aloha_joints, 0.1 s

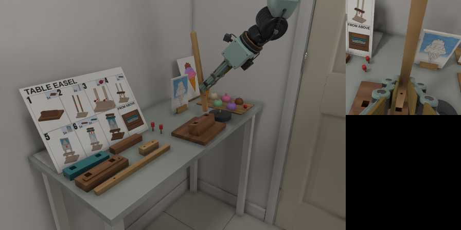R joints 34 29 121 103 26 -135, 779 -338 197, 68 5 -73, 7 -100 0, 17. Torso joints 56. Camera 254 526 486, 59 -71 -39, -78 -63 -2
[0.598, 0.506, 2.113, 1.804, 0.446, -2.350, 0.10, 0.056]

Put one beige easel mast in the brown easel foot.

[0.599, 0.511, 2.115, 1.814, 0.449, -2.363, 0.00, 0.056]
